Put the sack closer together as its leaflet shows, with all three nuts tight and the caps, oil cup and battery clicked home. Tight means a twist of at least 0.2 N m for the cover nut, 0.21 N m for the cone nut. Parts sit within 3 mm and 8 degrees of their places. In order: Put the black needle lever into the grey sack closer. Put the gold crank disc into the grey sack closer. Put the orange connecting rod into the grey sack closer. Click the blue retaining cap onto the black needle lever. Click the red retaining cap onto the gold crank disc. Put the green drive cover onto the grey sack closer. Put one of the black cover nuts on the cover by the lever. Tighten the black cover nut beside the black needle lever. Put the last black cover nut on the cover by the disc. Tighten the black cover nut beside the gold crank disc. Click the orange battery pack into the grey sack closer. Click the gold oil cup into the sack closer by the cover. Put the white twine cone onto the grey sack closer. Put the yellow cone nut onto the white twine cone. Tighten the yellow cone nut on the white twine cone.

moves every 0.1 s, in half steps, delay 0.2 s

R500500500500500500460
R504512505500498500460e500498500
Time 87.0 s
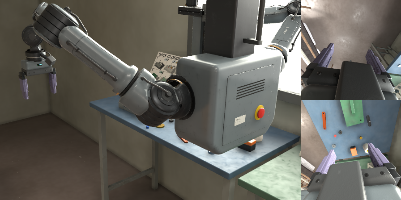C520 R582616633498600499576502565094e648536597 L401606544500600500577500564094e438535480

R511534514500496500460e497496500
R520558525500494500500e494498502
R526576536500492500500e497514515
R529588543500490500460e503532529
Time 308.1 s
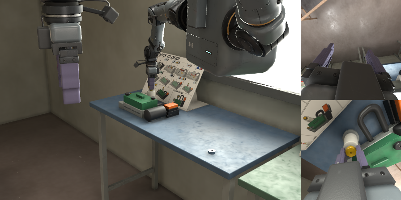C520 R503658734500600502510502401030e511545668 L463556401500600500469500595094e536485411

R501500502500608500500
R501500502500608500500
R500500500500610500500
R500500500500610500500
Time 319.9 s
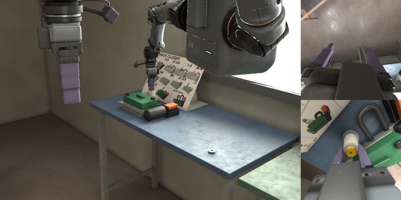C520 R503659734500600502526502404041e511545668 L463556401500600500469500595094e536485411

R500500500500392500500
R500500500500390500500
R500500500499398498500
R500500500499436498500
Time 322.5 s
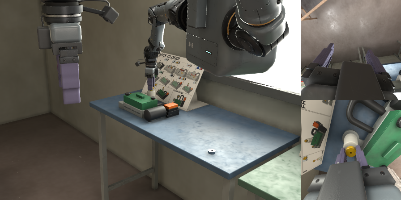C520 R503659733501600501463502407030e511545668 L463556401500600500469500595094e536485411

R500502500500614500500
R500500500500612500500
R500500500500614500500
R500502500500614500500
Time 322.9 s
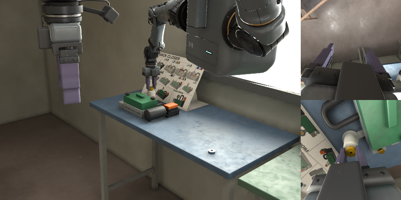C520 R502659733502600500405502468029e512546668 L463556401500600500469500595094e536485411

R500502500502614499500
R500502500500614500500
R500502500500614500500
R500500500500614500500
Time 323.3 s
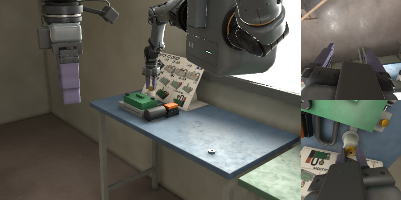C520 R501659733501600499414502551029e512545668 L463556401500600500469500595094e536485411

R500500500500616500500
R500500500500610500500
R498500501500572500500
hold
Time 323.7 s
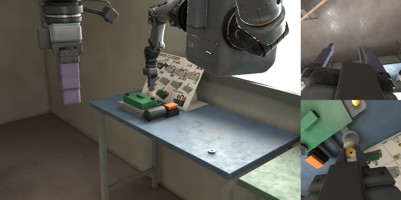C520 R501659734500600498480501598029e512545668 L463556401500600500469500595094e536485411

R501500502
hold
R501500502500512500500
R501500502500548500500
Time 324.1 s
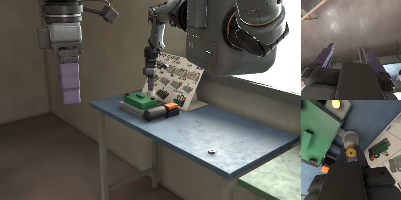C520 R500659735499600499510502600031e512545668 L463556401500600500469500595094e536485411

R500500500500580500500
R498500501500562500500
hold
hold
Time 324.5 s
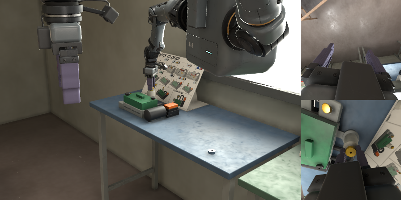C520 R501659735499600499540502592031e512545668 L463556401500600500469500595094e536485411

hold
R500500500500526500500
R500500500500546500500
R500500500500532500500
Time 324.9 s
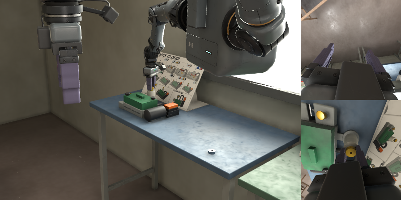C520 R501659735499600499550502587030e512545668 L463556401500600500469500595094e536485411

R500500500500516500500
hold
hold
R500500500500506500514
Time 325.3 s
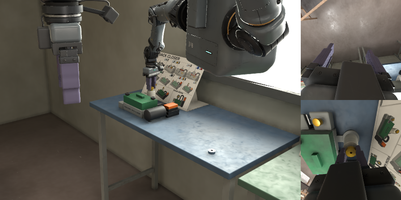C520 R501659735499600499566502575029e512545668 L463556401500600500469500595094e536485411

R500500500500506500512
hold
hold
hold
hold
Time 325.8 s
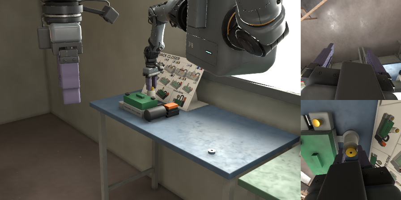C520 R501659735499600499567502574042e512545668 L463556401500600500469500595094e536485411

hold
hold
R498484501500500500540
R497468500500500500540
R495472497500498500540
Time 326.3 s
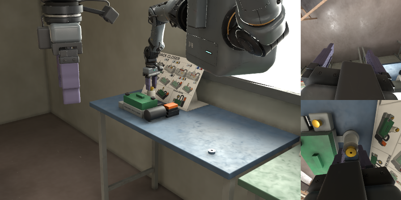C520 R501659735498600499568502573041e512545668 L463556401500600500469500595094e536485411

R495484494500498500540
R499490496500500500540e492490499
R506488501500502500536e497490500
R507488499e508476504 Le501500502
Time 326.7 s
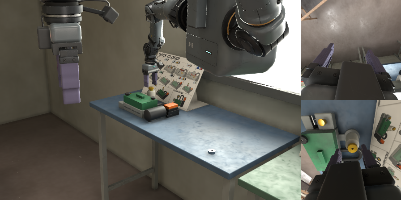C520 R500653735499600499567501574066e508541667 L463556401500600500469500595094e536485411

R502488496
R505486493
R506486495
R503488498
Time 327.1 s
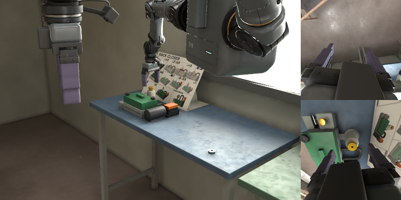C520 R501651734498600499568501574094e508538667 L463556401500600500469500595094e536485411

R502490496
R500490497
R500490497
R503482488
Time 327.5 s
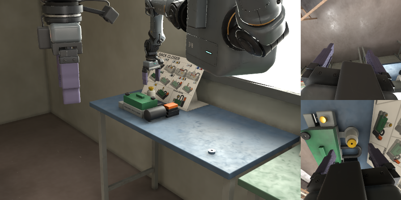C520 R502648733498600500568501573094e508533667 L463556401500600500469500595094e536485411

R507466464
R512454444
R514454435
R516462436
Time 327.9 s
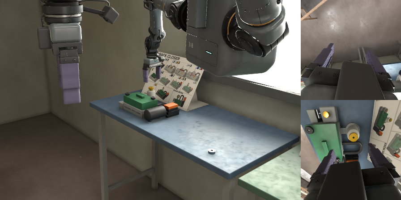C520 R503643728498600500568501573094e506526666 L463556401500600500469500595094e536485411

R512470444e480450475
R507478458
hold
R502498496
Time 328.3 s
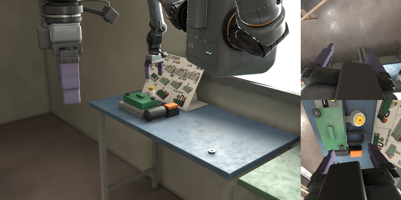C520 R505635715498600500568501573094e501510660 L463556401500600500469500595094e536485411

hold
hold
hold
hold
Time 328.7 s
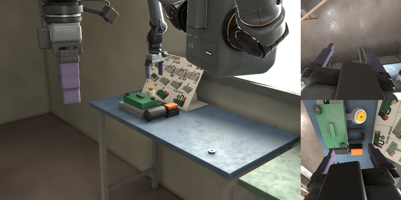C520 R506634714498600499568501573094e500508659 L463556401500600500469500595094e536485411

hold
hold
hold
hold
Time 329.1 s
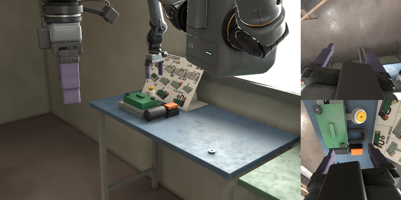C520 R506634714498600499568501573094e500508659 L463556401500600500469500595094e536485411

hold
hold
hold
hold
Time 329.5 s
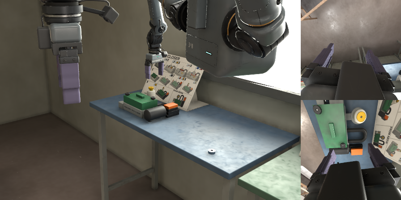C520 R506634714498600499568501573094e500508659 L463556401500600500469500595094e536485411

done
